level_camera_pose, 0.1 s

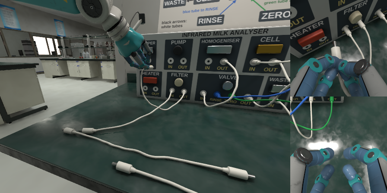R 469 -33 138, 19 82 54, 49 40 -77, 22, tips 0 -18 123, 18 0 123, 0 18 123, -18 0 123. L 4 30 431, 54 69 49, 83 -51 -21, 0, tips 0 2 121, 7 0 123, 0 -10 122, -9 0 122. Base. Head 19 19. Camera 196, 0 33 95, 100 0 0
R617492284519582554549540423022t500500500i500500500m500500500r500500500 L501508358554569549583449479000t500500500i500500500m500500500r500500500 B500500500 E500500

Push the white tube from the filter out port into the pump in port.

R617492284518582554549540423023 L506506358549567556584448488000t500481485i469500474m500529477r529500477
